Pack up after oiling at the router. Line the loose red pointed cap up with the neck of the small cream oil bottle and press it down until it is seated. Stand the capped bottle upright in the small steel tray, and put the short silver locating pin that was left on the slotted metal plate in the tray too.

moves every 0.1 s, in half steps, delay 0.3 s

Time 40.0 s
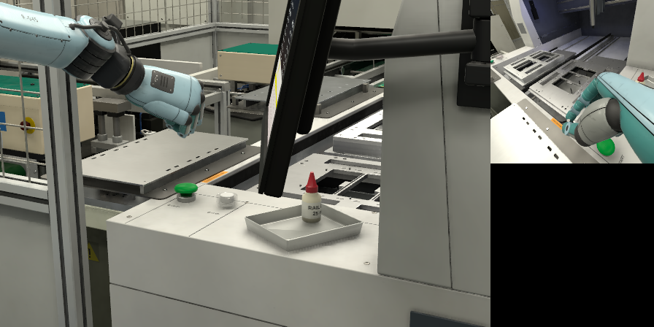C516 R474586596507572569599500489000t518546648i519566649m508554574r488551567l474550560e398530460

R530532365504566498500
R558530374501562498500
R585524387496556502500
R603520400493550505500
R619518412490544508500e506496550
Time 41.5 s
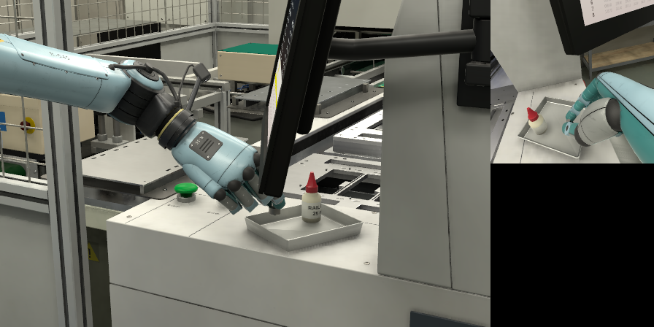C516 R512602541554576537556501417000t518546648i519566649m508554574r488551567l474550560e397537458

R500518500t502511496
hold
hold
R500502500
hold
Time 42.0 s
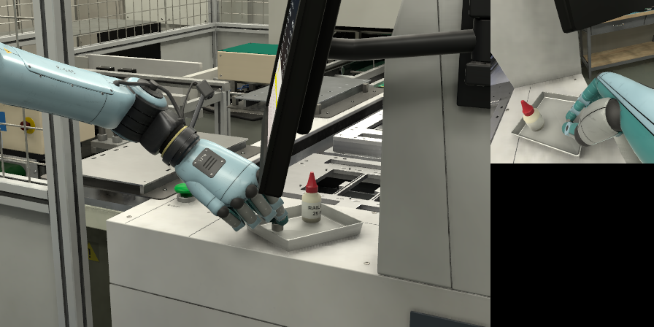C516 R513608540554576536556500417000t518546647i519566649m508554574r488551567l474550560e398539460

hold
Rt501506498i501495498
Rt499500500i500499500
Rt500499500i500501500
hold
Rt500499500i500501500
Rt500499500i500501500
Rt500495500i499505500m500500501r500500501l500500501
Rt500492500i499507500m500501504r500497503l500499502
Ri499505500m500498508r500498507l501497506
Rt500497500m500498509r500499505l501497507
Rr500500503l500499504
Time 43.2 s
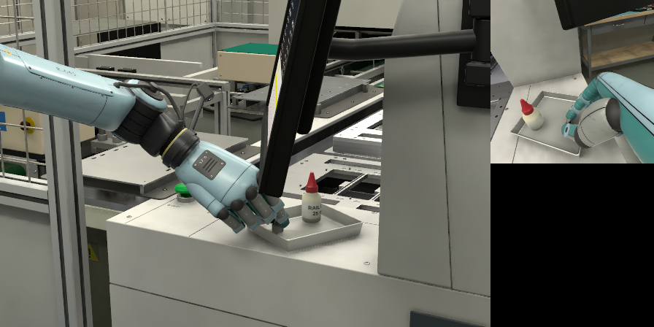C516 R513609540554576537556500417001t518543648i519569649m508554575r488551567l474550561e398539460

Rr500500502l500500503
R497492498t500498500i500502500m500500503r500500502l501499503
R491482495r500500502l501499503
R480468486m500500503r500500502
R466456478i499501500r500500502
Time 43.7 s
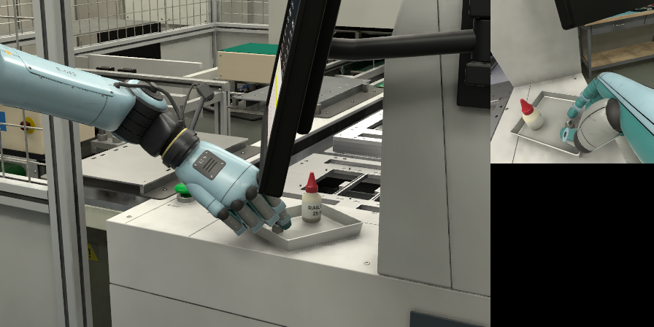C516 R513609540554576537556500417009t518536648i519575649m508552585r488548574l474547568e398539460

R449442465t500496500i499504500r500500502
R431430455t500493500i499507500r500500502
R422426447t500490500i500509500
R424430448
R434442454
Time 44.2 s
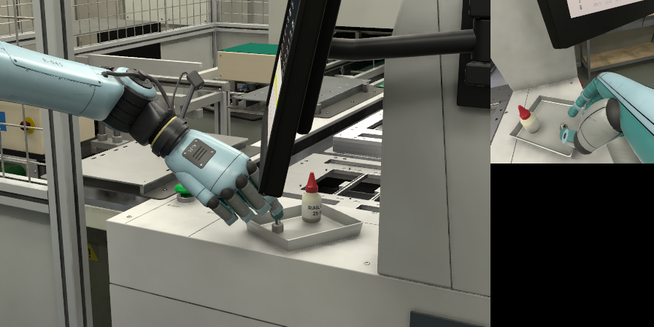C516 R509603537555575537556500417013t518534648i518578649m508552588r488548577l475546571e395538455

R449454465
R466468475
R480482486
hold
R497498498
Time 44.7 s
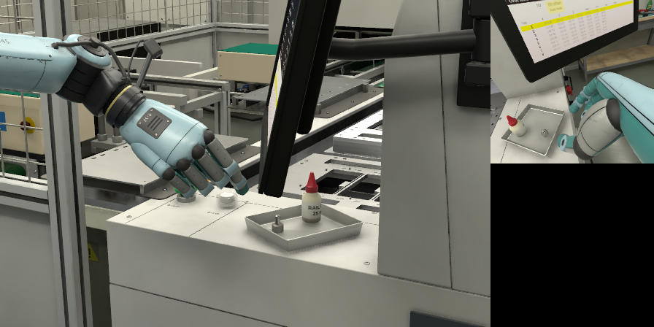C516 R495589528555575537556500417027t518524648i518587649m508552588r488548578l475546571e385537440

hold
hold
hold
hold
hold
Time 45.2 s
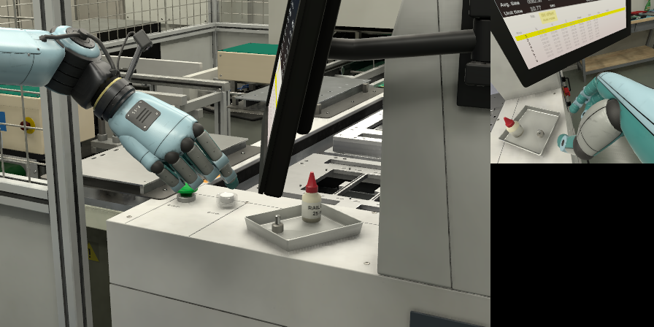C516 R492587527555575537556500417028t518524648i518587649m508552588r488548578l475546571e384538437

hold
hold
hold
hold
hold
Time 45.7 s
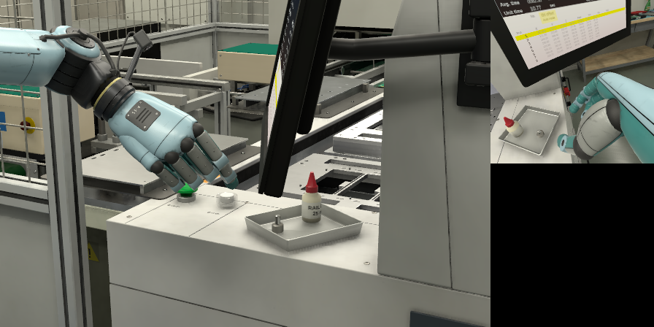C516 R492587527554576537556500417028t518524648i518587649m508552588r488548578l475546571e384538437

done
